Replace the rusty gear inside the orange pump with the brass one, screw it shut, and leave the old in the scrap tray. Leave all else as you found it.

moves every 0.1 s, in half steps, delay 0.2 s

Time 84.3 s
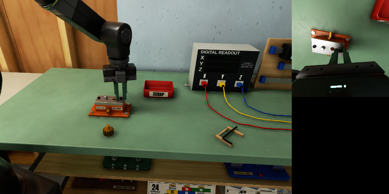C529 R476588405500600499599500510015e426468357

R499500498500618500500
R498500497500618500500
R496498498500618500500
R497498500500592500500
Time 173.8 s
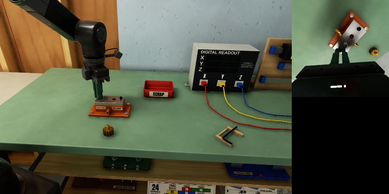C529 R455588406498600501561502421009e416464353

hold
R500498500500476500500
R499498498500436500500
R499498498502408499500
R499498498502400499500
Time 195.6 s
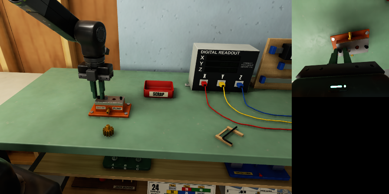C529 R455588406500600499596500473017e416464353

R499500498502554499500
hold
hold
R500498500
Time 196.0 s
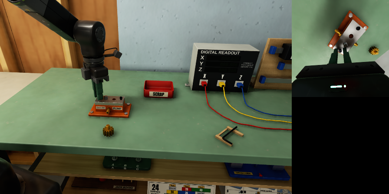C529 R455588406500600500557500418017e416464353

hold
hold
R499500498501500502497
hold
R499498498500500500500
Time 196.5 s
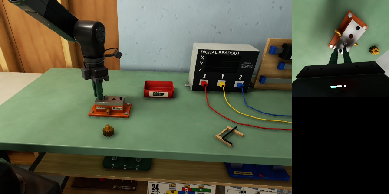C529 R455588406500600500557500418017e416464353

R499498498499500498497
hold
R500500500500500500497
hold
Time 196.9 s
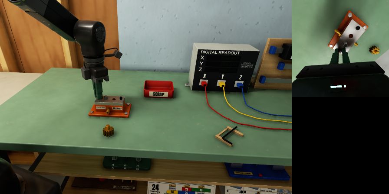C529 R455588406500600500557500418011e416464353

R500500500
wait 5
R499500498500482500500
R499498498500440500500
R499498498500406500500
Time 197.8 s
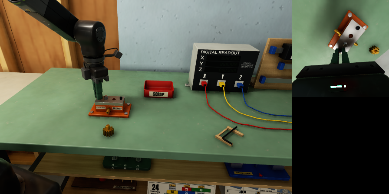C529 R455588406499600500557500418009e416464353

R499498498500392500500
R499498498500390500500
R499498498500390500500
R500498500500390500500
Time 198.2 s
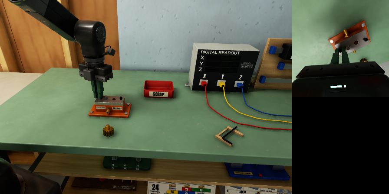C529 R455588406499600500594500466009e416464353

R500498500500390500500
R500498500500390500500
R499498498502390499500
R499498498502390499500
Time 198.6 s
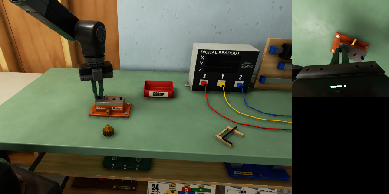C529 R456588406500600499588501547009e416464353

R499498498500388500500
R499498498500388500500
R499500498500390500500
R499500498500390500500
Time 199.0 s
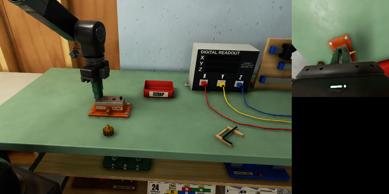C529 R456587406501600500524500597009e416464353

R499500498500408500500
R499500498500450500500
hold
hold
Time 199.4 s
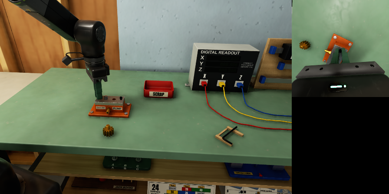C529 R456587407501600500448500586009e416464353

R499498498500500500500
R499496498
hold
hold
R499498498500500500508
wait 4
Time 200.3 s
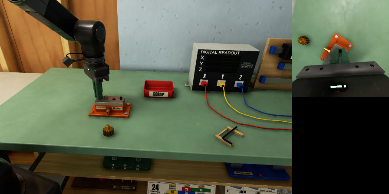C529 R456587407501600500442500582009e416464353

hold
hold
R499500498500514500500
R499500498500560500500
R499500498500600500500
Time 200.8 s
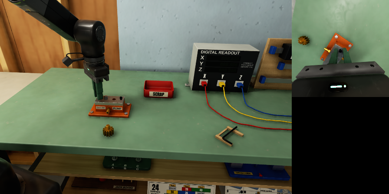C529 R456587407501600500443500582017e416464353

R499500498500616500500
R500500500500618500500
R500498500500618500500
R500498497500618500500
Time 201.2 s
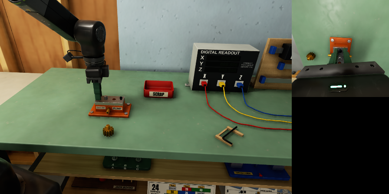C529 R456588406500600500502500600017e416464353

R500500497500618500500
R499500498500618500500
R497498500500618500500
R497498500500618500500
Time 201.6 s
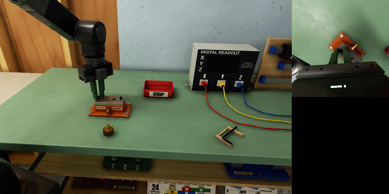C529 R456588406500600500580500560017e416464353

R500500500500618500500
R500500500500618500500
R499500498500618500500
R499498498503604500500
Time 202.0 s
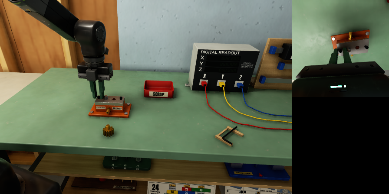C529 R455588406500600500597500475017e416464353

R499498498503558500500
R500498497500518500500
hold
hold
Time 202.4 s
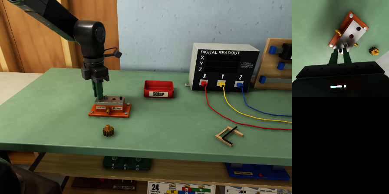C529 R455587406500600501558501419017e416464353

hold
R499500498500500500497
hold
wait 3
R500498500500500500497
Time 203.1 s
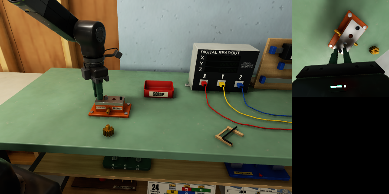C529 R455588406500600501557501418017e416464353

hold
R499500498500500500497
R499500498
hold
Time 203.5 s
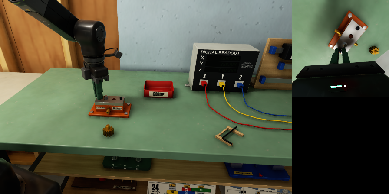C529 R455587406500600500557501418011e416464353

hold
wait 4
R499500498500486500500
R499500498500444500500
R499500498500406500500
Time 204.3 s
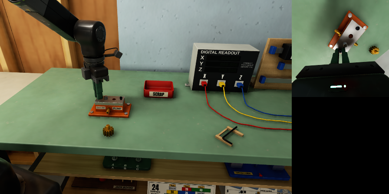C529 R455587406500600500558501419009e416464353

R499498498500392500500
R499498498500390500500
R499498498500390500500
R499498498500390500500
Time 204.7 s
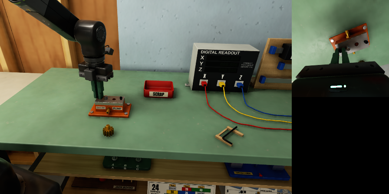C529 R455587406499600500597501474009e416464353

R500500500502390499500
R500500500500390497500
R499498498499390498500
R499498498500390500500
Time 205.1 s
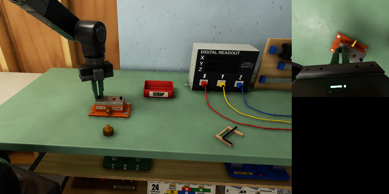C529 R456587406500600500584500555009e416464353

R499500498500390500500
R499500498500390500500
R499498498500390500500
R499498498500390500500
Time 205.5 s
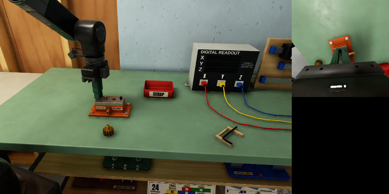C529 R456587407500600499515500599009e416464353

R499498498502404499500
R499500498502444499500
hold
hold
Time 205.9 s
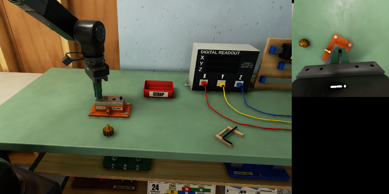C529 R455587407501600500445500583009e416464353

R499498498500500500500
R499494498
hold
hold
hold
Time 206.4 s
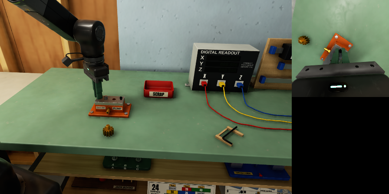C529 R455587407501600500442500581009e416464353

hold
hold
R499498498
hold
hold
R500498500
R500496500
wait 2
R499498498
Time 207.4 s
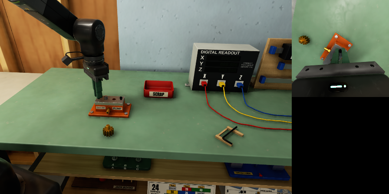C529 R455586407501600500442500582009e415464352

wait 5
R499500498500500500497
hold
R502500499500500500505
R502500499
hold
R499502498
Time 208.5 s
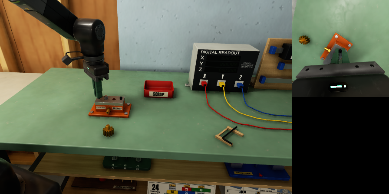C529 R456586407501600500442500582008e415464352

hold
R500502497
hold
hold
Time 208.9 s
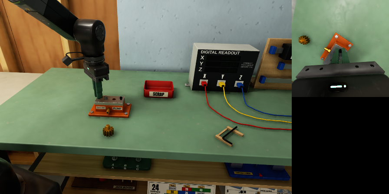C529 R455587407501600500442500582008e416464353

R499500498500500500515
R500500500500500500507
hold
R500498497
hold
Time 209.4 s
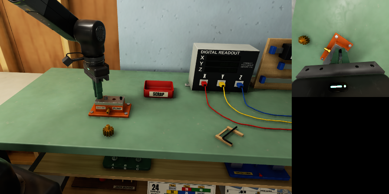C529 R456587407501600500442500582015e416464353

hold
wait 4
R500494500500506500500
R500490500500512500500
R502484499500518500500
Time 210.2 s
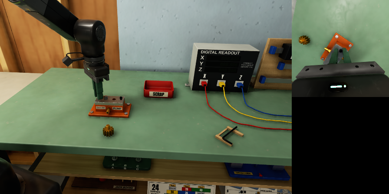C529 R456587406501600500442500582015e416464353

R503482498501522502540
R508486497503526500540
R513492498500528500540
R516496498500530500540
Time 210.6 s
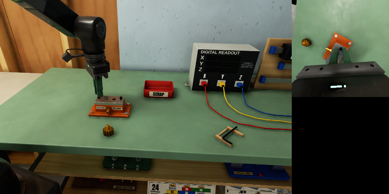C529 R456584407500600500453500588015e415463351

R518500497500532500534
R518500497500532500500
R518498497500530500500
R518500497500528500500
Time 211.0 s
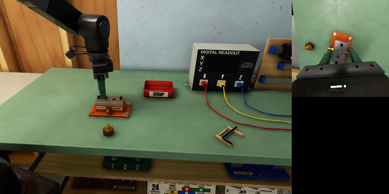C529 R460583406500600501474499597062e416463351

R518502497500528500500
R516506498500522500500
R513510498500518500500
R509510499499512498500
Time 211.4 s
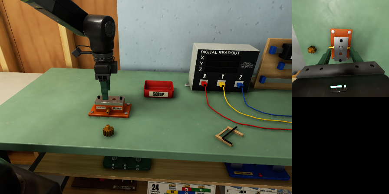C529 R464583406500600500497500600062e418464352

R504508499
R502504499500502500500
hold
hold
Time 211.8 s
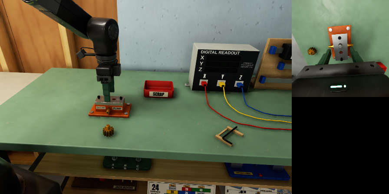C529 R466586406501600500506500600062e420465354

hold
R497502500
R497504500
R497506500
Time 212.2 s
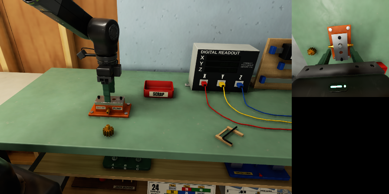C529 R466586406500600500506500600062e420465354

R497508500
R498510501
R498512501
R499512498
